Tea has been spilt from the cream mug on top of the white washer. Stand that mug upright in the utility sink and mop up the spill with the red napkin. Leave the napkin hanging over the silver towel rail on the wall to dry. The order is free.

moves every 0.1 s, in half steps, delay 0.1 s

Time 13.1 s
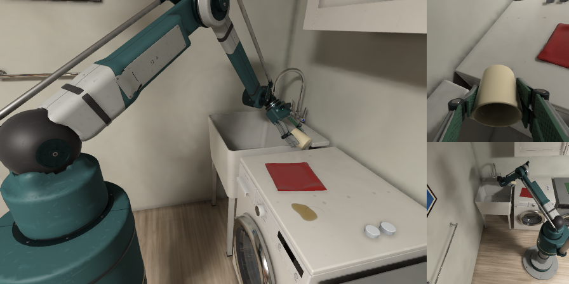C528 R615630515558567454424525440076e495485452

R479460534516516496500
R472464545520522494500
R468474547522526494500
R470482547524526494500
R472486547524526494500
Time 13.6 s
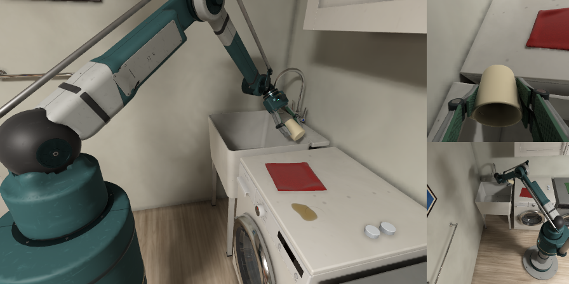C528 R608622525552573455415536462076e491482452

R474492543524526496500
R478502540524526496500
R481514534524526496500
R485522532525524494500
R489532527525524494500
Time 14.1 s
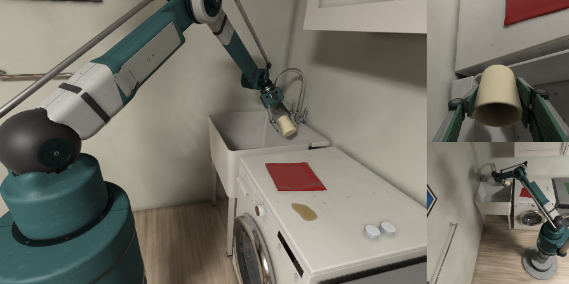C528 R602623537544580459411546494076e490484455

R490542523526526496500
R494552519524526498500
R496556517524526498500
R498558516526526496500
R497560514526526496500
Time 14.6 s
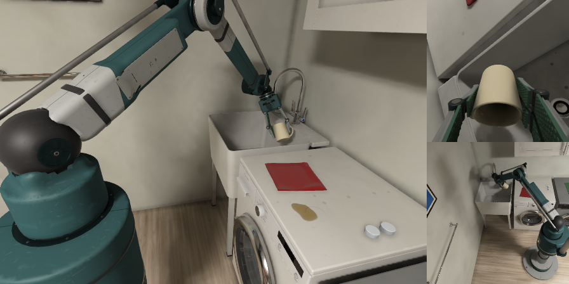C528 R600639543539587469418548531076e492491457

R497560514526526496500
R498558516524526496500
R496558517524526496500
R496560517526526497500
R495558515526526497500
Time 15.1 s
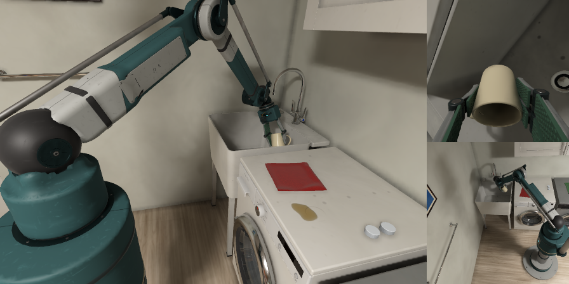C528 R599655547537590479431542559076e495496459

R497558514524524496500
R497560514524526496500
R498558516524526496500
R498558516524526496500
R497558514524526496500
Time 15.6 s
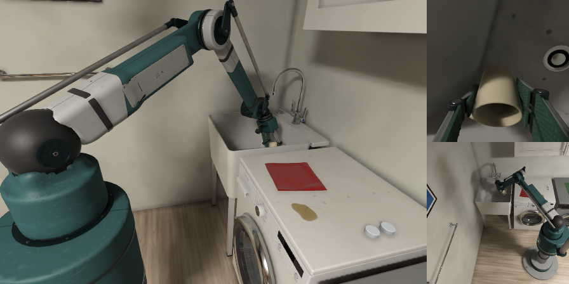C528 R598674552538592492454526585076e498506461

R497558514526526496500
R498558516526524496500
R495558515524524496500
R495560515522526498500
R497566512518522498500
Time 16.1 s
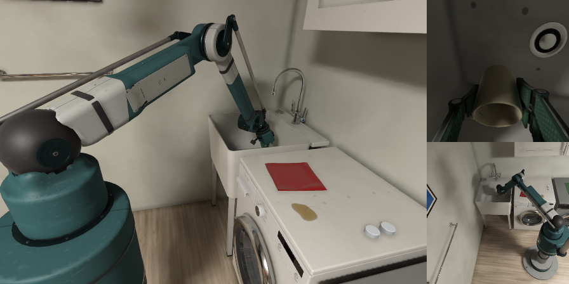C528 R598689556541591502476508597076e499514463

R499572508514514499500
R498560504508506499500
R498542502502502500500
R498528500
R500518498500500500500
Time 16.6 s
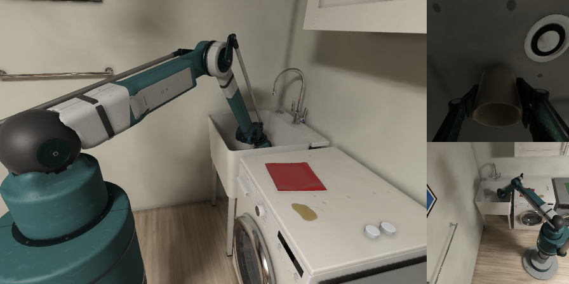C528 R597706557543590506485500599076e501528466

R500508498
hold
hold
R500504500500500502532
R500500500
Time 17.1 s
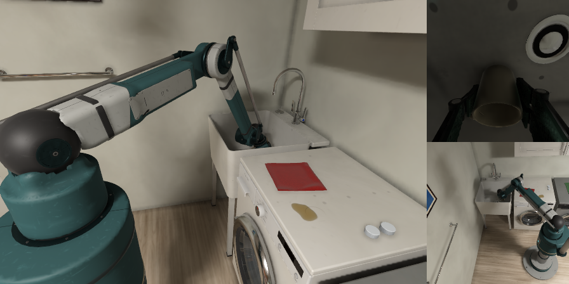C528 R597707557544590507485500599076e501529466

hold
hold
hold
hold
hold
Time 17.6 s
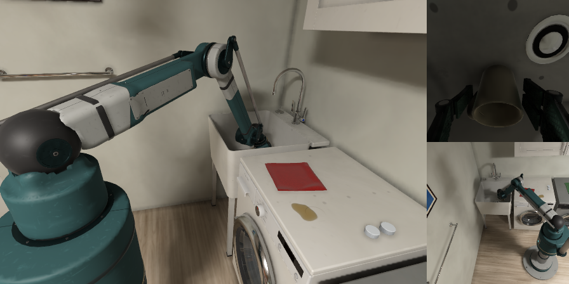C528 R597707557543590507485500599108e501529466

hold
R496488500
R492470499
R482444498
R476422496500500502497
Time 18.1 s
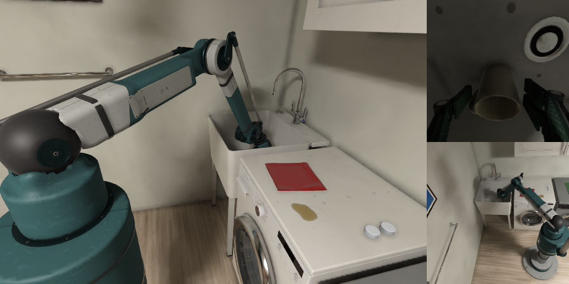C528 R596702557543590507485500599108e501526466

R477406492498498502500
R483398488498494504494
R490394483497490506500
R498394478495488507500
R502396478495486509494
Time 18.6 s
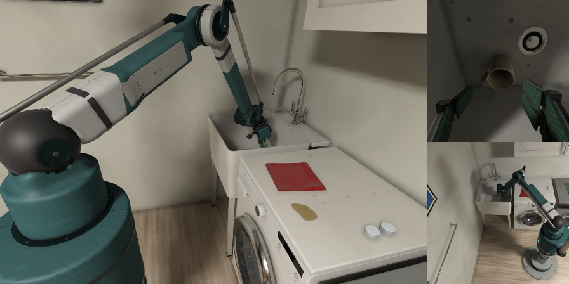C528 R591675554539592507479501598102e496501460

R504396476497486508491
R507396473497486508500
R505398469495486509494
R508402459495484509500
R511408445495484509496
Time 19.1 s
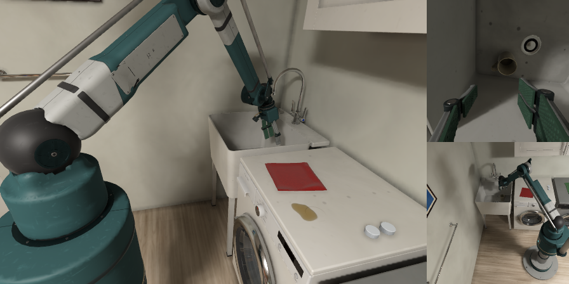C528 R592645546530595508466503594087e494478448

R511422429495484509500
R512436416495484509495
R515454404495486511500
R516472398495486509496
R518488394495488509500
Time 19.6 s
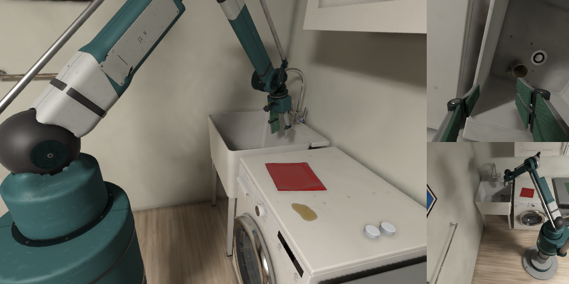C528 R595627524521597508452504587075e493460431

R515496390495488509497
R518502392495488507500
R518506392495490507496
R517506390493490509500
R515506390493490509497
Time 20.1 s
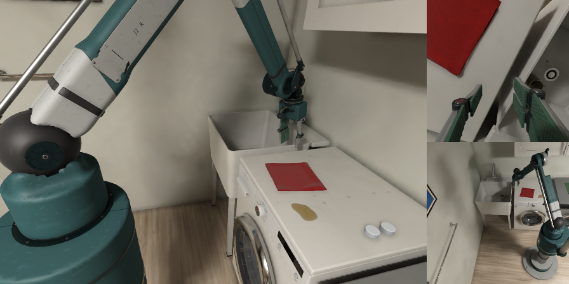C528 R599627493514599507441503581067e497452416

R516506392493490507500
R515504390493490507497
R515502390493490509500
R516498392495490509497
R516496392493490509500
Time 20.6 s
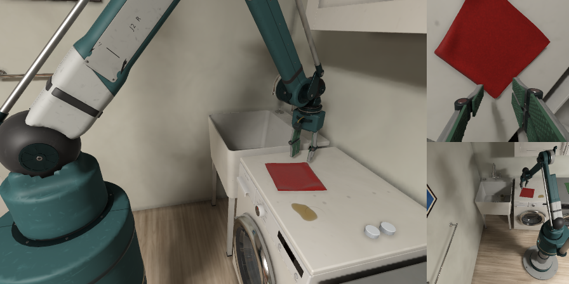C528 R603628463507600505433501574058e501447403

R513492390493490507500
R510490399493490507500
R509486409495490507500
R508490435494492505500
R504494459
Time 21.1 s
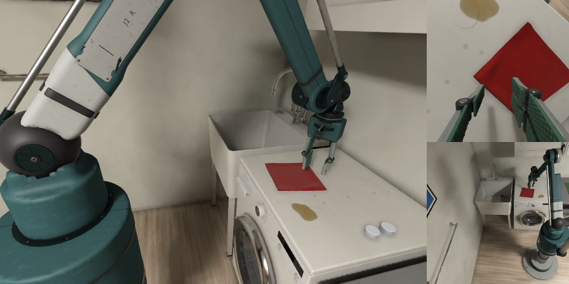C528 R606624436501600503426499567058e504443389

R502498484
R502500496496500500500
hold
hold
R500512500
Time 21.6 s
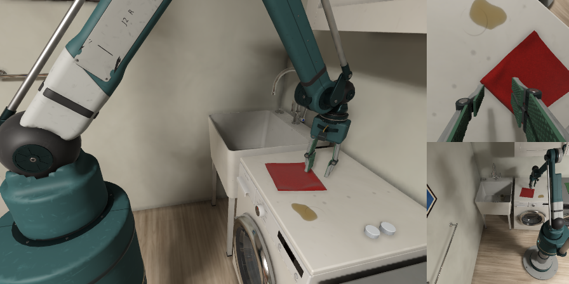C528 R607624433500600500425500567058e504443387

R500526500
R500544500
R500556500
R502554502
R500540500
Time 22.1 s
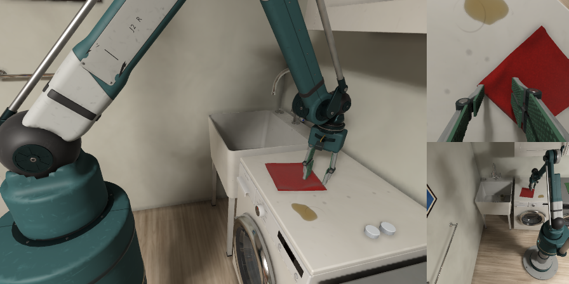C528 R607635433500600500425500567058e509448390

R500528500
R500520500
R500510500500500500497
R502510500500500500508
hold
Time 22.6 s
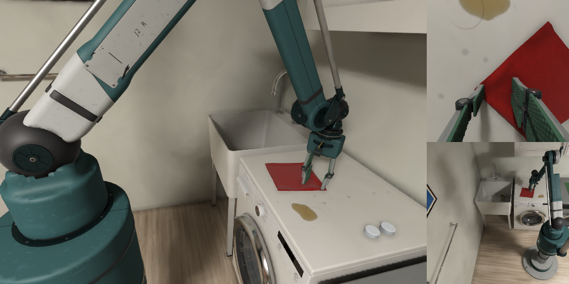C528 R607639433500600500425500567058e512451391

hold
hold
hold
hold
R500508502500498502490
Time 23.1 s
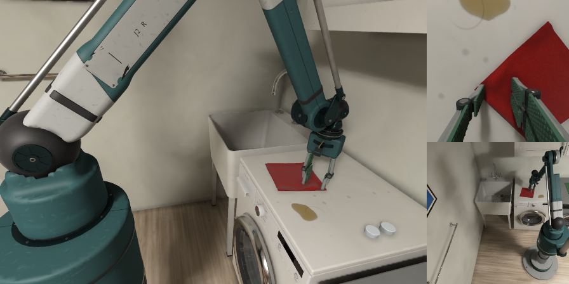C528 R607639433500600500425500567056e512451391

R500506502500498502490
R500506500500498500490
hold
hold
R502506502500498502500
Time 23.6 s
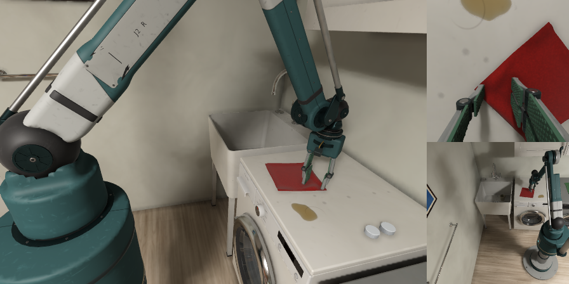C528 R607639433500600500425500566056e512451391

hold
R500506500500498500490
R500506500500496500490
R500506500500498500490
R500506500500498502490
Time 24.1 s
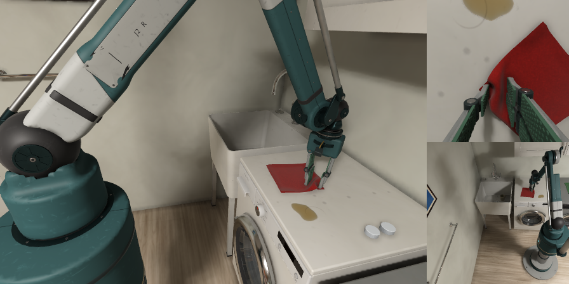C528 R607639433501600500423501564032e512451391

R500506502500498502490
R502506502500498500490
R500506500500500500490
R500504500502500500491
R502504500502500500494
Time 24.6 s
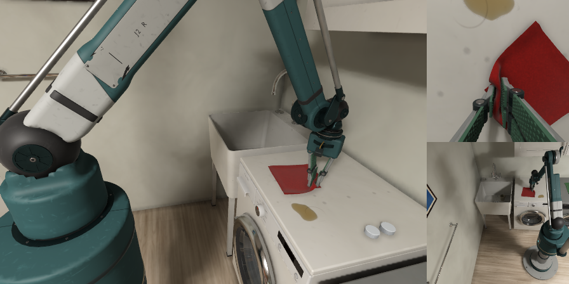C528 R607640433500600500423500563009e512452391

hold
hold
R506494495
R505486487500504502500
R490488477500512502500
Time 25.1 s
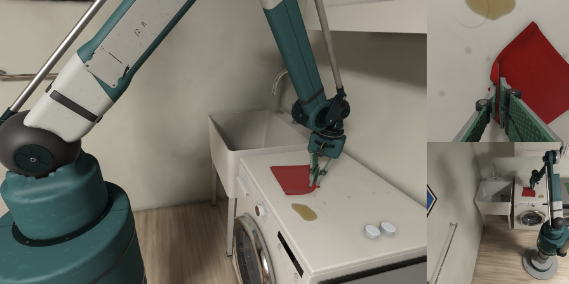C528 R607639432500600501423500564004e512451391

R471492467500522500500
R454496460500530498500
R445500455498534500500
R443502455498536502500
R443502455500536502500
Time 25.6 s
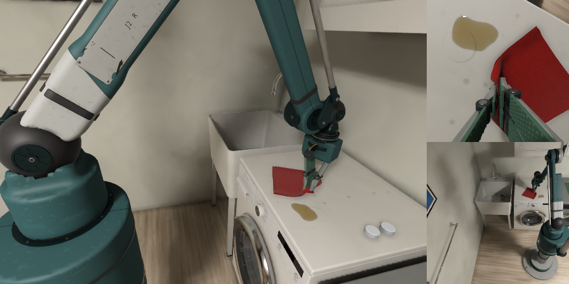C528 R597637422501600501442500581004e508446386

R447500453498534502500
R455500450498532502500
R469502449498526502500
R481500448498520502500
R491500451498516502500
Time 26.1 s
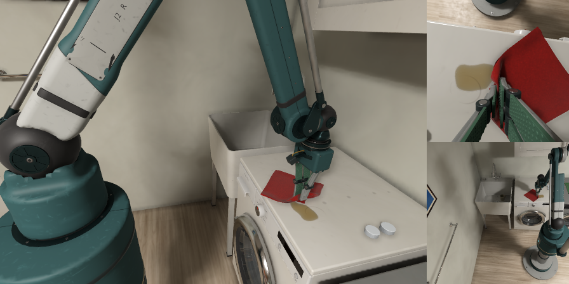C528 R585638408501600501468499595004e503440380

R498500454498512502500
R502502456498510502500
R502500456498510502500
R502500460
R503500466498504500500
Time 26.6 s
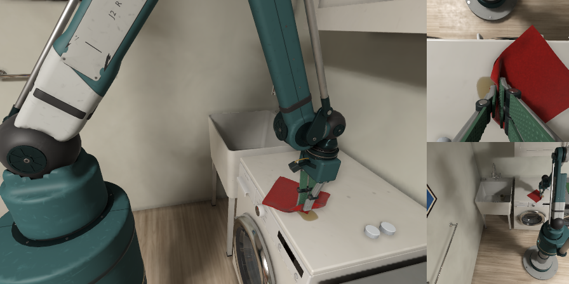C528 R584638395500600501479499598004e503438373

R503500472498504500500
R502500478
R504500478
R504500480
R504500482
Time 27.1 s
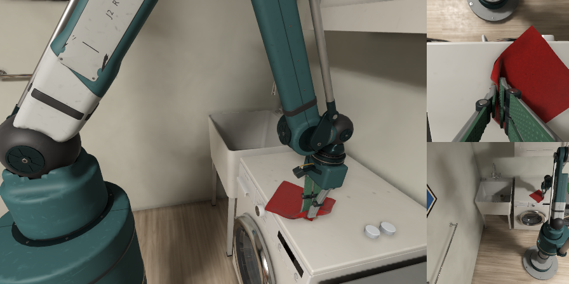C528 R585638388500600501480499598004e504438369

R504500480
R504500480
R504500480
R504500480
R504500480
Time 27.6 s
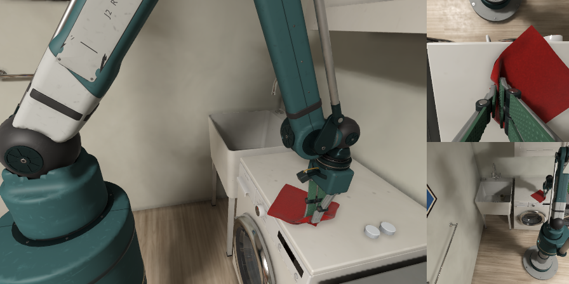C528 R586638382500600501480499598004e505438366

R504500482
R504500480
R504500480
R504500480
R504500480
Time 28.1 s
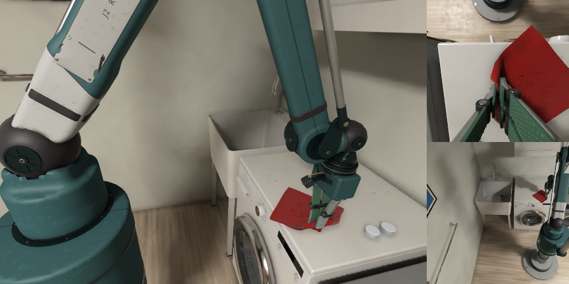C528 R587638377500600501480499598004e505438363

R504500480
R504500480
R504500480
R504500480
R504500482
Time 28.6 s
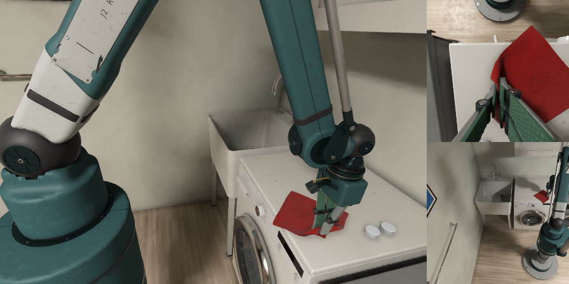C528 R588638371500600501480499598004e506438360

R504500482
R504500480
R504500478
R504500480
R504500482
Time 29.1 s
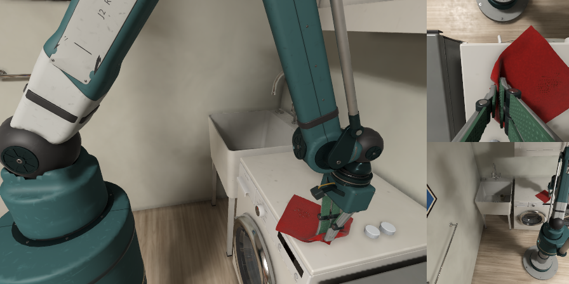C528 R590638365500600501480499598004e506438357

R504500480
R504500480
R504498480
R504482480
R504460478
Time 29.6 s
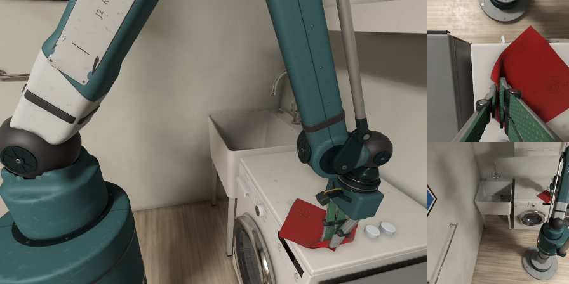C528 R591637360500600501480499598004e506439354

R502438480498500498500
R504422480
R502416482
R502416482
R502416484
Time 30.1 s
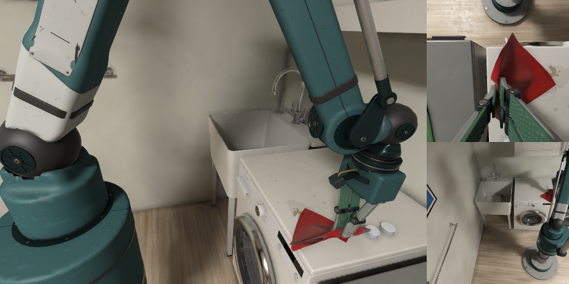C528 R592617354500600500480500598004e493429351

R504414482
R504418482
R502424484
R501444490
R501464494
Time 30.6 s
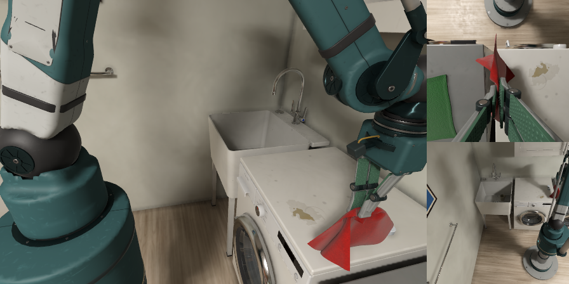C528 R593595349500600500480500598004e475420349

R502484498
hold
hold
R500500500
hold
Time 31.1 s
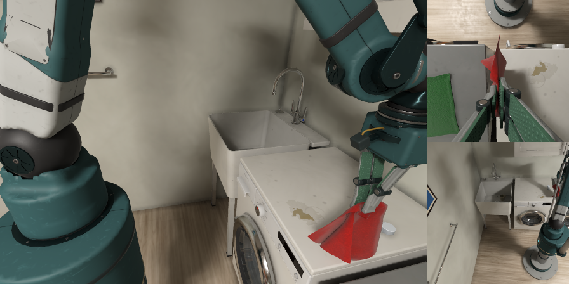C528 R593592349501600500480500598004e472418348

hold
hold
hold
hold
hold
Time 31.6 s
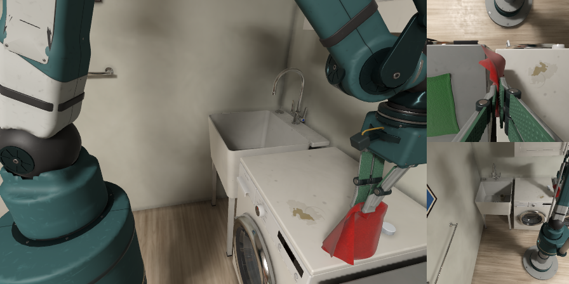C528 R593591349501600500480500598004e472418348

hold
hold
hold
R499510510
R496522522
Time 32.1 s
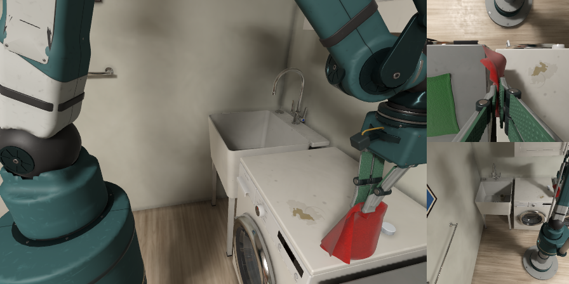C528 R593592349501600500480500598004e472418348

R494538539
R489552553
R488562565
R486564568502500502500
R484564568
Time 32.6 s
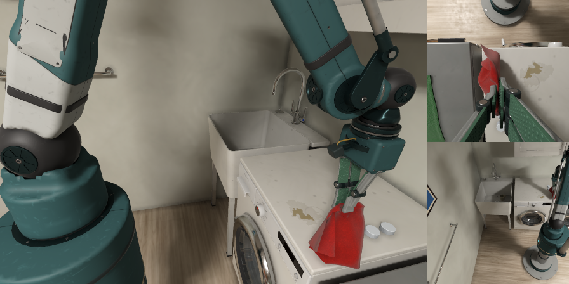C528 R590606363501600499480501598004e479421353

R486564568
R487564570
R487566570
R486566568
R488564567
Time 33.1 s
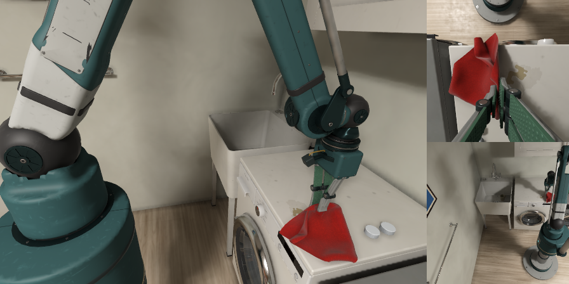C528 R586624382501600499480501598004e492429363

R488554565
R488542559
R491526549
R494514541
R495506531
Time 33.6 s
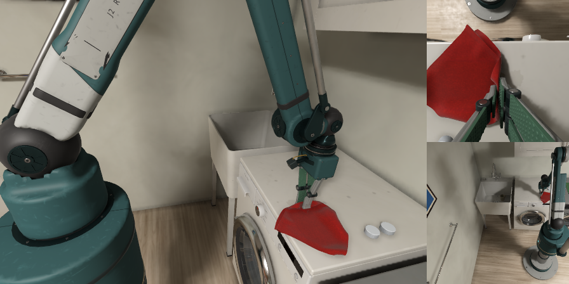C528 R583636398501600499480501598004e501437374

R494502525
R496500520
R496500520
R496500518
R496500518
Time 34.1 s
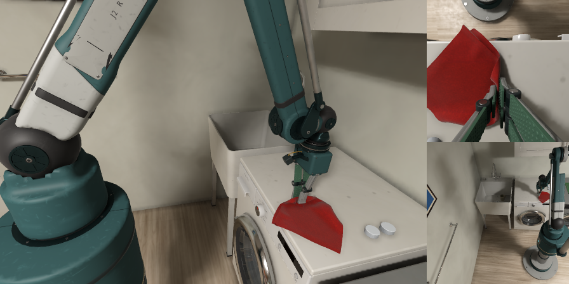C528 R582637405500600500480500598004e501438377

R498500518
R498500520
R496500518
R496500518
R496500520
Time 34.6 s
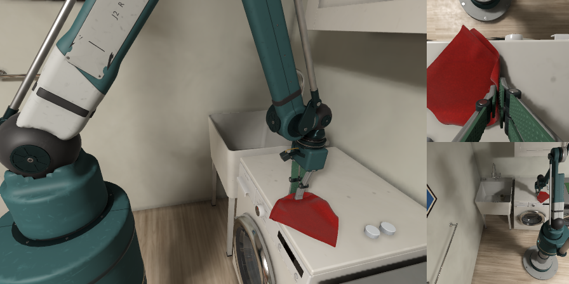C528 R581637411500600500480500598004e501438381

R496500520
R498500518
R498500518
R496500518
R496500518
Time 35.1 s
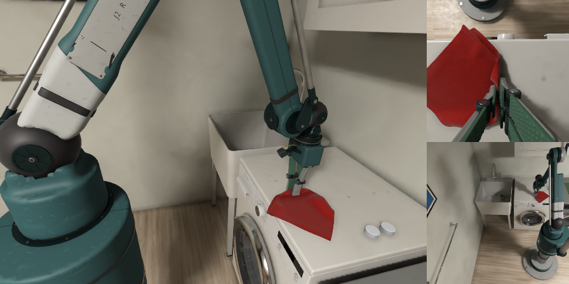C528 R580637416500600500480500598004e500439383

R496502518
R496502518
R496500518
R496500520
R496500520
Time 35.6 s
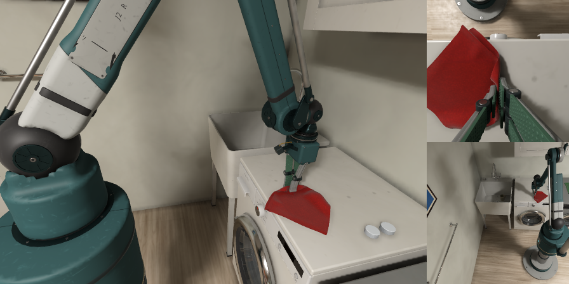C528 R579637421500600500480500598004e500439385

R496500518
R498500518
R498500518
R496500520
R494496521
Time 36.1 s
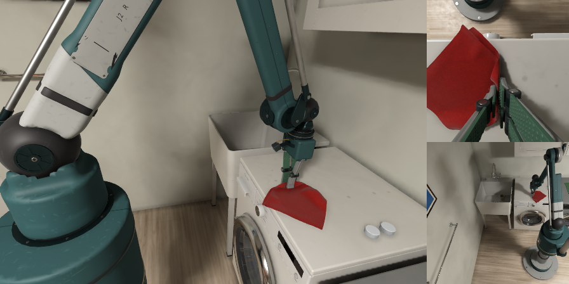C528 R578637426500600500480500598004e499439388

R496482522
R496462522
R496444520
R496434518
R494428519
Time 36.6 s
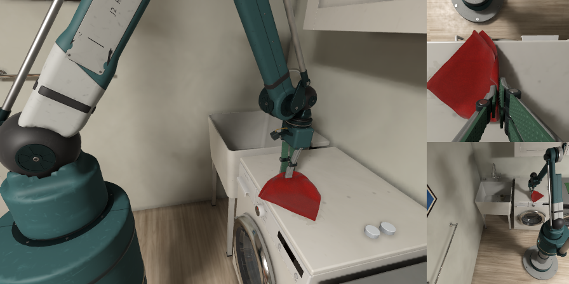C528 R577627432500600500480500598004e493435389

R492424521
R490420521
R486416521
R480410522
R474406523
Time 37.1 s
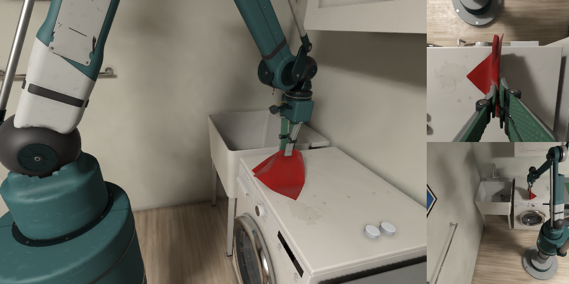C528 R574604438500600500481500598004e477425383

R470404521
R468402521
R468408521
R472418519
R481442512
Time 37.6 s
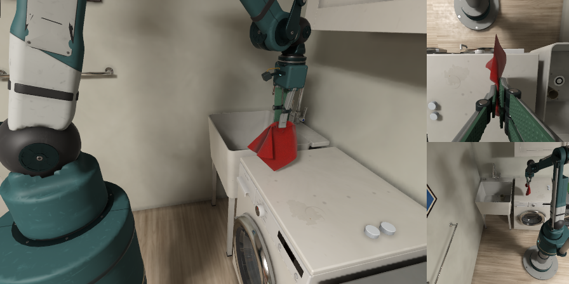C528 R565578444500600500480500598004e457415375

R489466509
R496484504
hold
hold
hold
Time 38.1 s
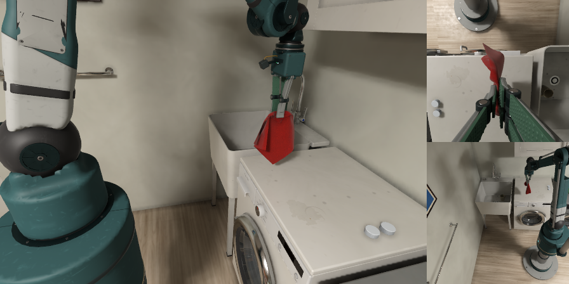C528 R563571446500600500480500598004e450413372

hold
R500500500
hold
hold
hold
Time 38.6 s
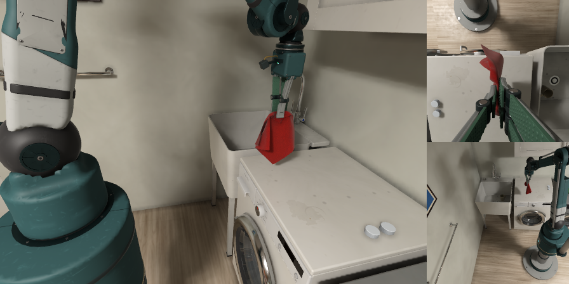C528 R563571445500600500480500598004e451413372

hold
hold
hold
hold
hold
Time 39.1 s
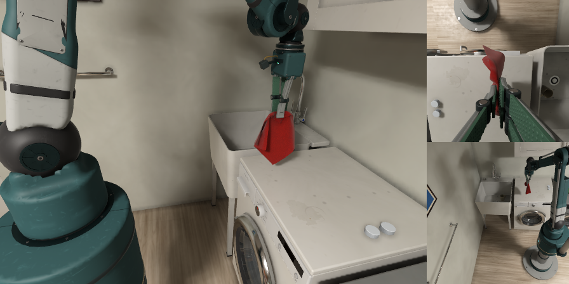C528 R563571446500600500480500598004e451413372

hold
hold
hold
hold
hold
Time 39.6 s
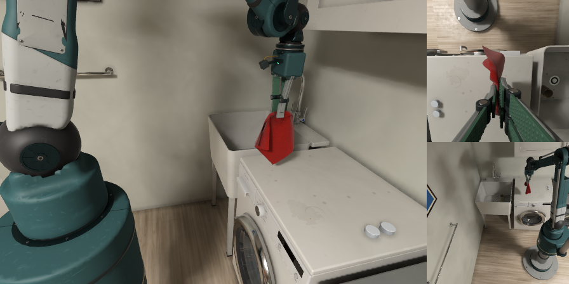C528 R563571446500600500480500598004e451413372

hold
hold
hold
hold
hold
